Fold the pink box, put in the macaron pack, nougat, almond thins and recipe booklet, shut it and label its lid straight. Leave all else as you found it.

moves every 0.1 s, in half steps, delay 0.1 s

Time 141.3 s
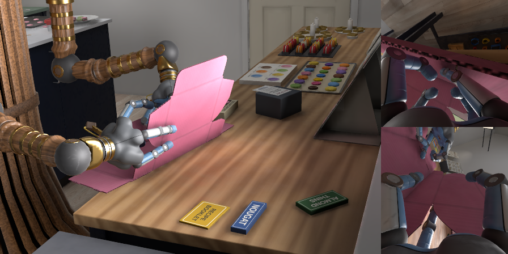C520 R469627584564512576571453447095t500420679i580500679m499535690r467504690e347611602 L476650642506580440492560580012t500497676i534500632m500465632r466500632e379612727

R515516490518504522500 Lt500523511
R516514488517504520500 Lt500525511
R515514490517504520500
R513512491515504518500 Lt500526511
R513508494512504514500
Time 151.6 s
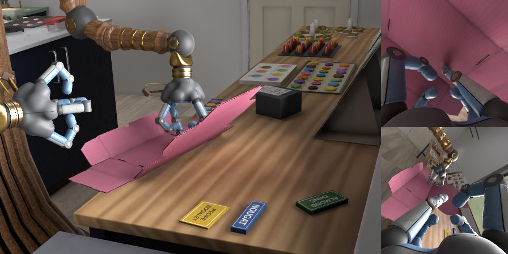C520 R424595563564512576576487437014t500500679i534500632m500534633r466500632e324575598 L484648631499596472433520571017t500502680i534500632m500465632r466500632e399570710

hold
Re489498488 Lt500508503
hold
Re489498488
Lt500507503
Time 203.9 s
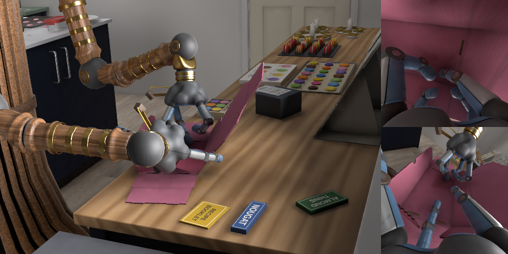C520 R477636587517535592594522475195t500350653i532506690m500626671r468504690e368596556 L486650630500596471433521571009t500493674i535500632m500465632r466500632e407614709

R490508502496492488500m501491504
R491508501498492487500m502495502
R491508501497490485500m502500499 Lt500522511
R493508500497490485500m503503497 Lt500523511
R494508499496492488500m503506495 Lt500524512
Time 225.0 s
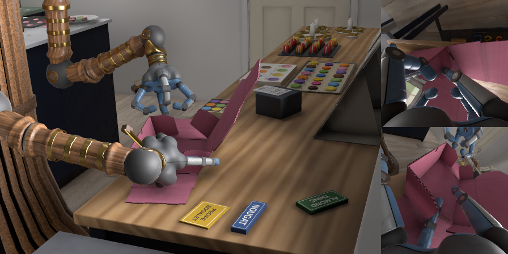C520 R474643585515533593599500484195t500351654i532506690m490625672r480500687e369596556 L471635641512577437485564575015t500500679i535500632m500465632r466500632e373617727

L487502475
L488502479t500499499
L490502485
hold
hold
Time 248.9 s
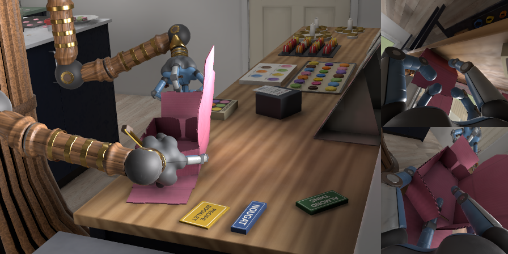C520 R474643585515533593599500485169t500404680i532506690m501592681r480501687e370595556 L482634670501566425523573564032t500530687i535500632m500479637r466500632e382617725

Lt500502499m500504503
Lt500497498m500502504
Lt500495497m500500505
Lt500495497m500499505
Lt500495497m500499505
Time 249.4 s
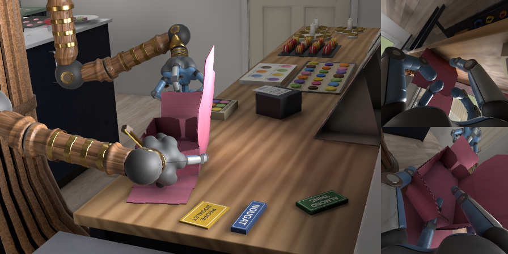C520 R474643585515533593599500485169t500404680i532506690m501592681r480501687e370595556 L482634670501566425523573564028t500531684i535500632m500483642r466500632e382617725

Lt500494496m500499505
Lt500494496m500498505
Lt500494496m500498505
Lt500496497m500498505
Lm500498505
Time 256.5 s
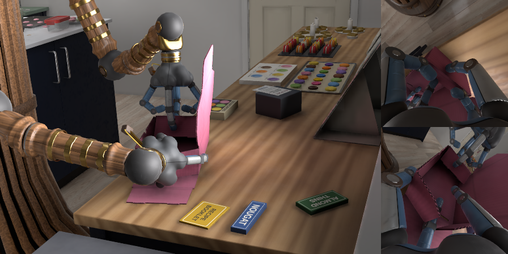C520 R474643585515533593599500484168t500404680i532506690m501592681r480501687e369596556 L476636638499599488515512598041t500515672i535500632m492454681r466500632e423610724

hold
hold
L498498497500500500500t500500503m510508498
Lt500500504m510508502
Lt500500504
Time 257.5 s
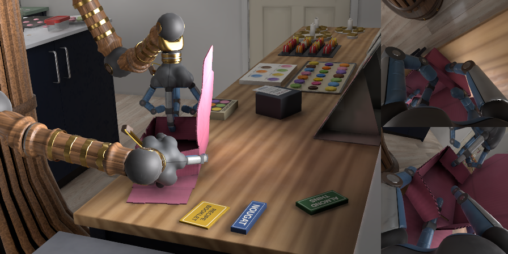C520 R474643585515533593599500485168t500404680i532506690m501592681r480501687e369595556 L476636638498600491514509599037t500515677i535500632m498459683r466500632e427608725

hold
hold
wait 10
Lt500502502m502511496
Lt500501501m502508501
Lt500500499
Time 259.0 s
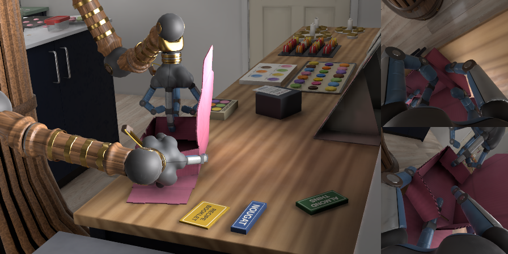C520 R474643585515533593599500485168t500404680i532506690m501592681r480501687e369596556 L476637638498600491514509599036t500516676i535500632m498460683r466500632e426608725

Lt500497497
Lt500495495
Lt500493494
Lt500491493
hold
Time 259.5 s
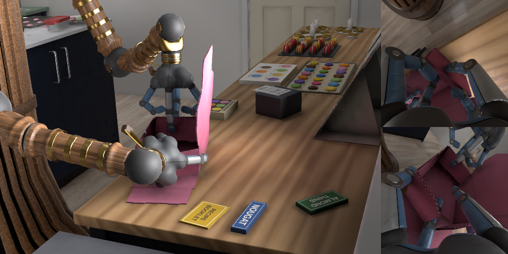C520 R474643585515533593599500485168t500404680i532506690m501592682r480501687e369596556 L476637638498600491515509598032t500516674i535500632m498465685r466500632e426608725

hold
hold
Lt500498499m501506497
Lt500495497m501511499
Lt500493495
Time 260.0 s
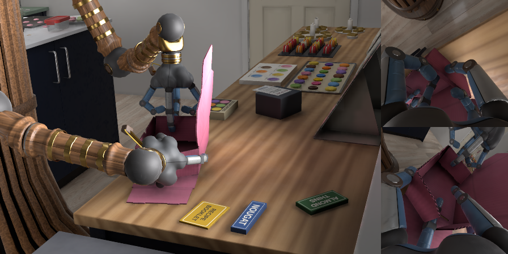C520 R474643585515533593599500485168t500404680i532506690m501592682r480501687e369596556 L476637638498600491515509599030t500514673i535500632m499465685r466500632e426609725

Lt500490493m501509499
Lt500489493
Lt500488493
Lt500487491
hold
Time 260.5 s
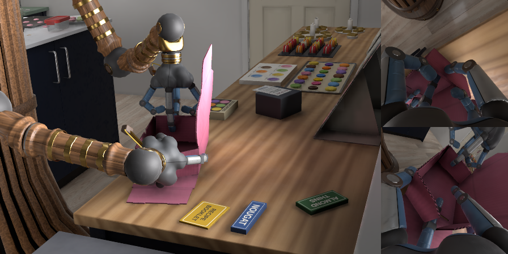C520 R474643585515533593599500484168t500404680i532506690m501592681r480501687e369596556 L476637639498600491515509599024t500512672i535500632m499469686r466500632e426609725

hold
hold
hold
hold
Lt500527515m501515495
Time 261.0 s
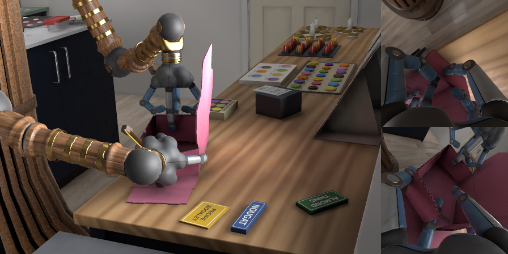C520 R474643585515533593599500484168t500404680i532506690m501591681r480501687e369595556 L476637639498600491514509599021t500510670i535500632m499469685r466500632e426609725

Lt500522509m501517494
Lt500518505
Lt500515501
Lt500514503m501509496
Lt500511503
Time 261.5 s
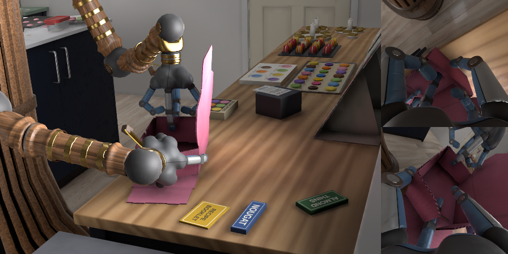C520 R474644585515533593599500485168t500404680i532506690m500591682r481501687e369596556 L476637637498600491515509598037t500533679i535500632m499477683r466500632e426608725

Lt500505502
Lt500502501
Lt500502501
Lt500502501
Lt500502501
hold
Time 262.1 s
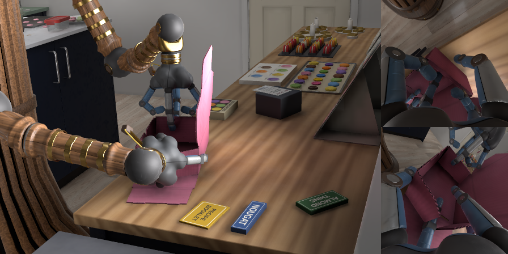C520 R474644585515533593599500485168t500404680i532506690m500591682r480501687e369596556 L476637638498600491515509598050t500547684i535500632m499477683r466500632e426608725

Lt500481496m501492500
Lt500489502m501508496
Lt500489502m501518492
Lt500489501m501520492
Lt500482497
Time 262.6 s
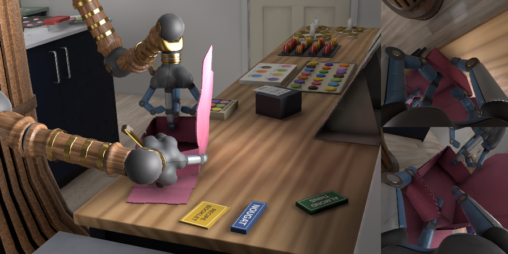C520 R474644585515533593599500485168t500404680i532506690m500591682r480501687e369596556 L476637638498600491515509598035t500534685i535500632m500480681r466500632e426608725

Lt500480495
Lt500484495
Lt500478489
Lt500476487
Lt500474486
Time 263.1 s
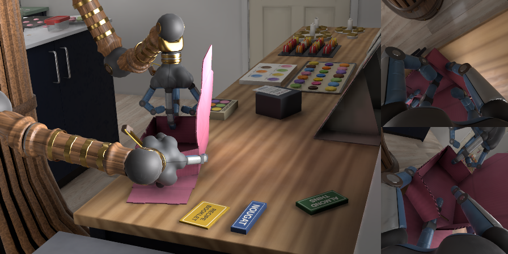C520 R474644585515533593599500485168t500404680i532506690m501591682r480501687e369596556 L476637638498600491515509599013t500515682i535500632m500482681r466500632e426608725

Lt500475485
hold
Lt500479487
Lt500477486m500512496
Lt500474484m500517491
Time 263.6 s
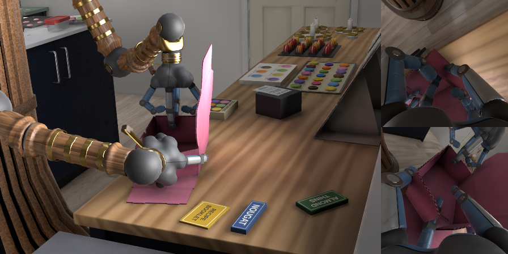C520 R474643585515533593599500484168t500404680i532506690m501591682r480501687e369595556 L476637639498600492514509599012t500512681i535500632m500481681r466500632e426608725

hold
Lm500518490
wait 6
L498502494496500501500
L498500497493500500500
L498500497490502500500
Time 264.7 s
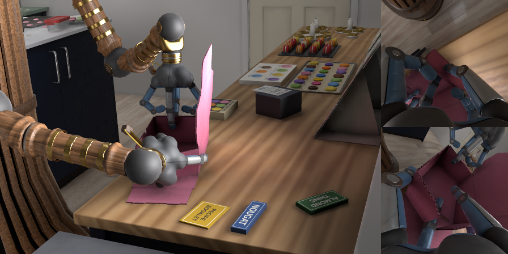C520 R474643585515533593599500484168t500404680i532506690m501591682r480501687e369595556 L476637639497600491514510599011t500511681i535500632m500480681r466500632e426609725

L499500498490502500500
L500502497491500501500
L500502497493500500500
L500502497492500499500
L500502497490500500500
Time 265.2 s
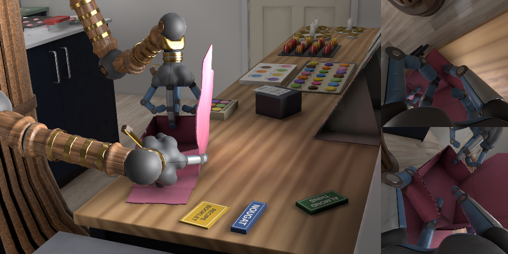C520 R474643584515533593599500484168t500404680i532506690m501591682r480501687e369595556 L477637640497599483514517598011t500509680i535500632m500479682r466500632e421611726

R495512506 L499502498491502501500
L500502497491502501500
Rt500495499 L500502497491500501500
Rt500491498 L499500498490500500500
Rt500490498 L499500498490500500500
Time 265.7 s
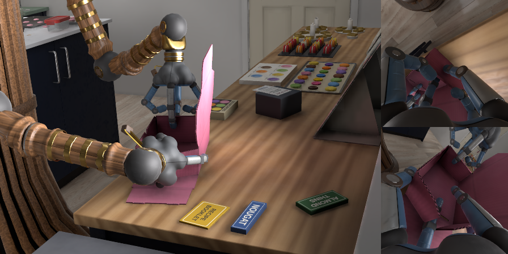C520 R474643584515533593599500484168t500404680i532506690m500592681r480501687e369595556 L477637640496597476514524596011t500508680i535500632m500478682r466500632e416612727

Rt500499500 L500500497493500500500
Rt500505501
L499500496497500500500
hold
hold
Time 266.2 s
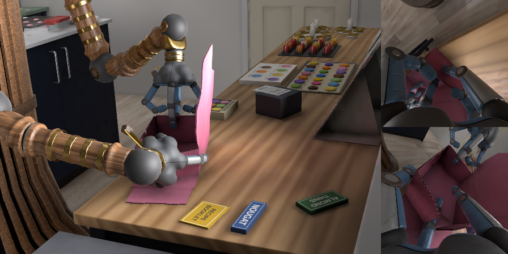C520 R474643584515533593599500484172t500400679i532506690m500592681r480501687e369595556 L477637640496596471514529595011t500507679i535500632m500477683r466500632e412613726

Lt500521507m500492500
Lt500515503
Lt500515503
Lt500515502m500492500
Lt500515501m500492499
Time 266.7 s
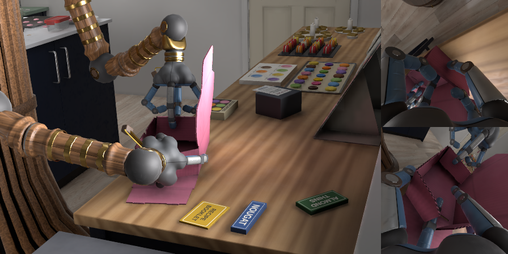C520 R474643584515533593599500484171t500401679i532506690m500592682r480501687e369595556 L477637639496596471514530594034t500523683i535500632m500469683r466500632e412613726

Lt500515501m500492499
Lt500515500m499492499
Lt500510501m499488501
Lt500506501m499486503
Lt500502501m500489503
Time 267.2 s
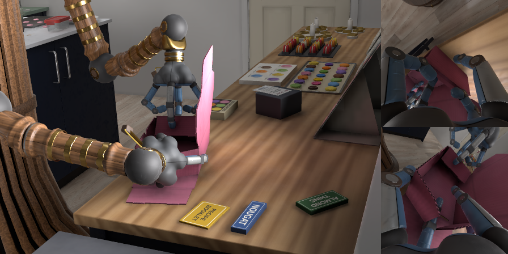C520 R474643584515533593599500484171t500401679i532506690m500592682r480501687e369595556 L477637639496595471514530594070t500545685i535500632m500456682r466500632e412613726

Lt500502500m501498502
Lm502508501
Lt500502500
L500490503498498501500m502509500
L499478506494494502500
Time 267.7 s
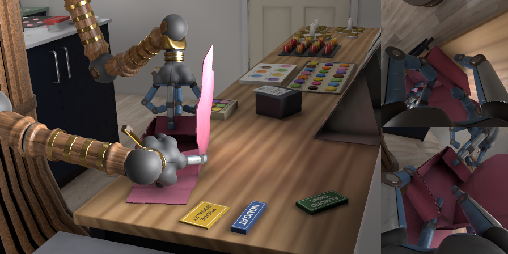C520 R474644584515533593599500484171t500401679i532506690m500592682r480501687e369595556 L477637639496595470514530594075t500548685i535500632m501453685r466500632e412613726

L496468508491490501500m501505500
L494464509490488502500m501505500
L498466511489486505500m501505500
L500468514490482507500m501505500
L501470519491480509500
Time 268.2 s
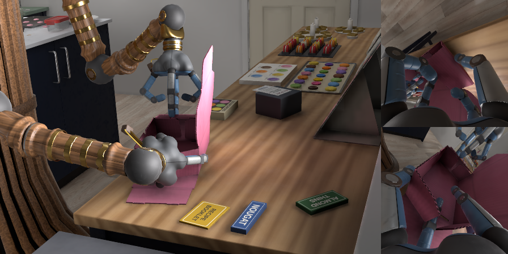C520 R474643584515533593599500484171t500401679i532506690m500592682r480501687e369595556 L477628641497592462502539592068t500549686i535500632m503461685r466500632e409614726

L504472524490478510500
L505476528490478510500t500494498
L505482531491480509500t500491496
L503488532492480510500t500490495
L503490532492478513500t500493496
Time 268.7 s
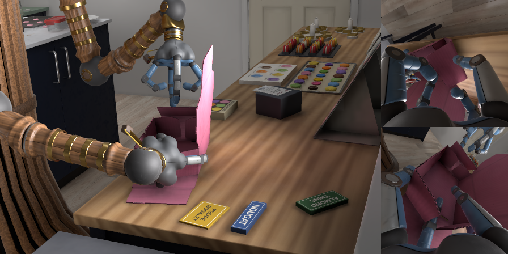C520 R474643584515533593599500484171t500401679i532506690m500592682r480501687e369595556 L478621648498588453480546586058t500541683i535500632m503464685r466500632e404615725

L507494534492478513500t500496498
L508496536494480512500t500498499
L508496539495480513500t500498499
L506496540493480515500
L505498538494482512500t500498499
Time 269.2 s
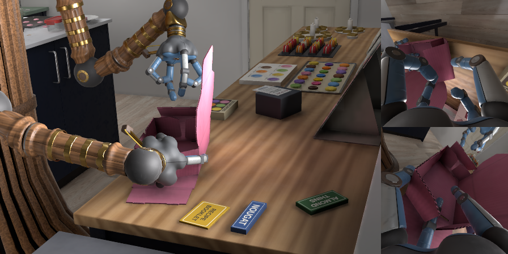C520 R474644584515533593599500484171t500401679i532506690m500592682r480501687e369595556 L480619658498584446457548576052t500535679i535500632m503464685r466500632e399616725

L505500538495482511500t500498499
L505500531497486510500t500498499
L503500522497490507500
L501500512
hold
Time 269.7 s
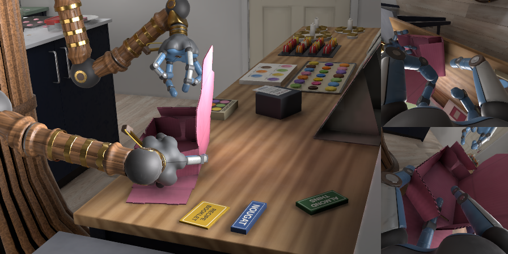C520 R474644584515533593599500484171t500401679i532506690m500592682r480501687e369595556 L481619666498582442443547567049t500533678i535500632m503464685r466500632e396616724

L498500501500500500500
hold
Li500500501r500500501
Lt500511504i504500514m500489502r496500514
Lt500536508i524500537m499465503r476500537
Lt500556505i555500545m498441498r445500545
Lt500563497i568500531m497439492r433500531
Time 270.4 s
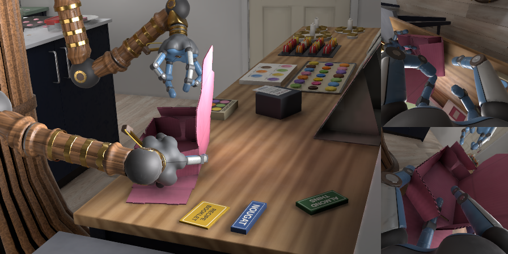C520 R474644584515533593599500484171t500401679i532506690m500592682r480501687e369595556 L481619666498582442442547567074t500546683i540500648m503453687r460500648e395617724

Lm498457490r452500511
Lt500522494i526500499m499478493r474500499
hold
hold
hold
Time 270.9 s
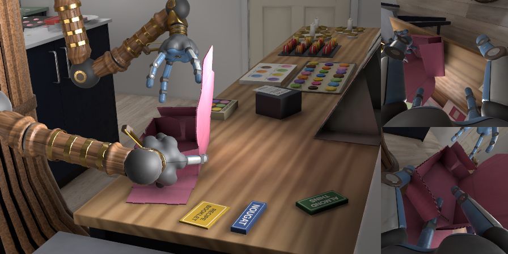C520 R474644584515533593599500484171t500401679i532506690m500592682r480501687e369595556 L481619666498582442443547567196t500609679i609500679m500391679r392500679e395617724

hold
L500500500t500490500i496500500m500504500r505500500
L500502497t500487500i490500500m500510500r510500500
L500504497t500488500i488500500m500512500r512500500
L499506496t500492500i489500500m500511500r511500500
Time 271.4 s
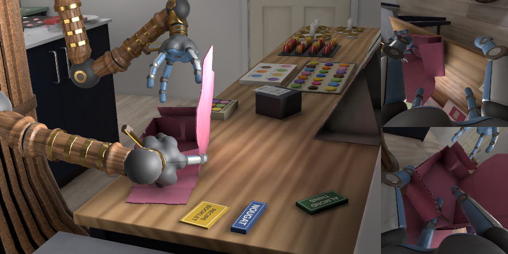C520 R474644584515533593599500484171t500401679i532506690m500592682r480501687e369595556 L481619666498582442443547567186t500601679i605500679m500395679r396500679e395616724

L499508496t500495500i489500500m500511500r511500500
L499508496t500496500i489500500m500511500r512500500
L500506497t500495500i489500500m500511500r512500500
L502506496501500502500t500494500i489500500m500511500r512500500
L501508494t500492500i489500500m500511500r512500500
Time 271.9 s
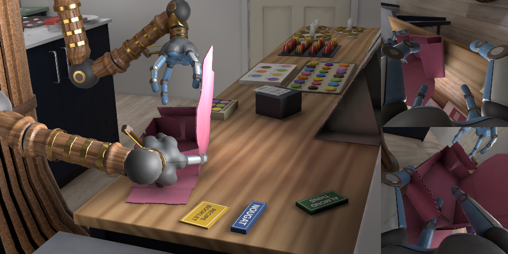C520 R474644584515533593599500484171t500401679i532506690m500592682r480501687e369595556 L481621665498582442443547567158t500591679i587500679m500413679r415500679e395617723

L501508494t500492500i489500500m500511500r512500500
L501508494t500491500i489500500m500511500r512500500
L501506494498500501500t500491500i489500500m500511500r512500500
L501506494t500491500i488500500m500512500r512500500
L502508496t500491500i488500500m500512500r512500500
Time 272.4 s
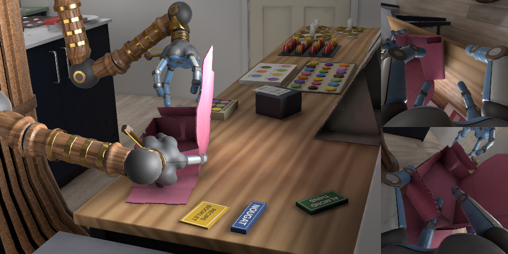C520 R474644584515533593599500484171t500401679i532506690m500592682r480501687e369595556 L482624663497581442442546567129t500578679i571500679m500430679r432500679e395617723

L500508497t500490500i488500500m500512500r512500500
L500508497t500488500i487500500m500512500r512500500
L502508496t500488500i487500500m500513500r512500500
L502506496t500488500i487500500m500513500r512500500
L500504497t500488500i487500500m500513500r513500500
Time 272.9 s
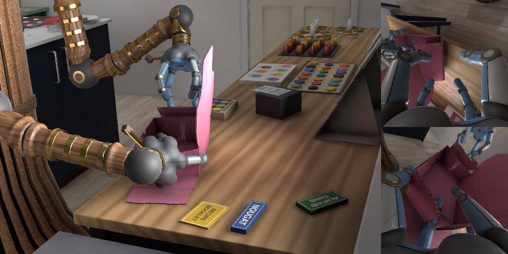C520 R474644584515533593599500484171t500401679i532506690m500592682r480501687e369595556 L482626662497581442442546567095t500562679i552500679m500448679r450500679e395617723

L498504497t500487500i487500500m500513500r511500500
Lt500487500i494500500m500506500r506500500
Lt500487500i495500500m500505500r503500500
Lt500496499i493500498m500507498r506500498
Lt500489495i479500491m500521491r520500492
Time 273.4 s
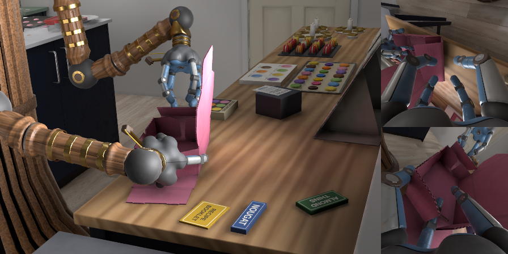C520 R474644584515533593599500484171t500401679i532506690m500592682r480501687e369595556 L482627661497581442442546567060t500542679i538500679m500462679r463500679e394617723

Lt500496500i500501500m500501500r500499500
L499500496t500492498i492500497m500508497r507500497
L499500491501500502500t500504502i511500504m500489504r489500504
L495502486t500502501
L495502482502498499500
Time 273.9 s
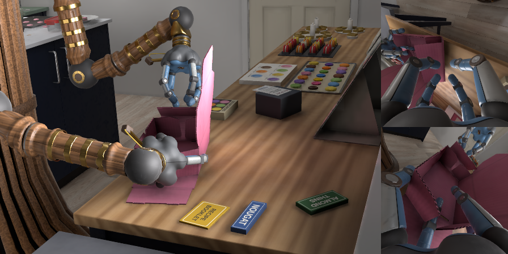C520 R474644584515533593599500484171t500401679i532506690m500592682r480501687e369595556 L482627660497582442442545567041t500533677i528500676m500472676r472500676e395617723

L496502476502498499500t500500501
L496502473
L496504473
L496504473503500500500
L496502473
